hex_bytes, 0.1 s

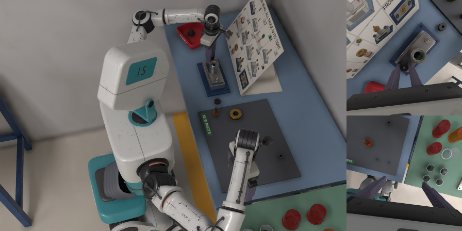R 173 1252 631, 0 100 0, 32 0 -95, 128. L 114 1358 1319, 0 100 0, -49 0 -87, 28. Base. Camera 1425, -4 81 59, 100 4 0

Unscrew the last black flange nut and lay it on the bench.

8008008008008008000008018008008017F5559FFF800800800
